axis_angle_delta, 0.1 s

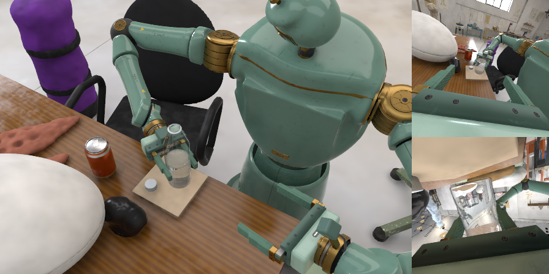R 482 -163 99, 46 88 -8, -88 47 0, 62. L 554 80 221, -22 -96 -18, -98 22 0, 110. Camera 901 158 786, -58 -35 -73, -52 86 0

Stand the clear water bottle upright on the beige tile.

right position: -0.2 -0.4 -0.8; rotation: -0.87 -0.18 0.46 0.1; gripper: 5.2
left position: 0.0 0.0 0.0; rotation: 0.20 -0.12 -0.97 0.1
